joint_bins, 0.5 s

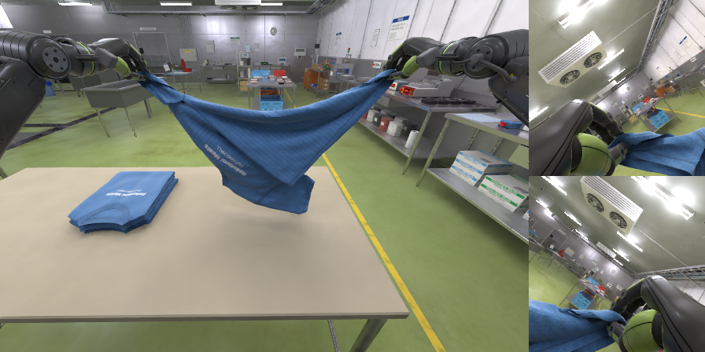R joints 112 48 -81 61 -98 33 -172, 717 -340 1299, 74 13 -66, 65 12 75, 0, tips 17 45 121, 23 59 126, 4 58 124, -13 53 122, -28 56 110. L joints 101 45 -60 63 69 -42 8, 717 329 1297, 74 -12 -66, -65 12 -75, 0, tips 19 -46 121, 23 -62 126, 5 -58 125, -12 -53 121, -27 -55 109. Torso joints 362. Base. Head 0 31. Camera 116 0 1353, 85 0 -53, 0 -100 0

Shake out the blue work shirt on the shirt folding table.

119 159 115 181 108 139 164 0 128 128 128 128 128 128 128 128 128 128 128 128 128 128 128 103 158 126 182 117 113 160 0 128 128 128 128 128 128 128 128 128 128 128 128 128 128 128 128 128 128 128 128 128
